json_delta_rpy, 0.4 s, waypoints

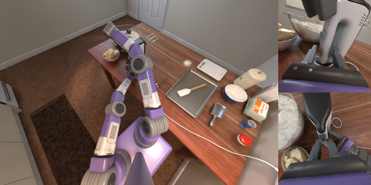R 565 -442 163, -2 -47 -88, -100 4 0, 27. L 559 -475 63, 70 -71 -9, -71 -71 0, 53. Camera 17 -45 690, 35 -33 -88, -69 -72 0

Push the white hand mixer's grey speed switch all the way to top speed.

{"right": {"position": {"x": -2.0, "y": 24.5, "z": 31.2}, "grip": 0.35}, "left": {"position": {"x": -7.7, "y": 7.4, "z": 1.7}, "rotation": {"roll": 0.7, "pitch": 0.7, "yaw": 0.0}}}
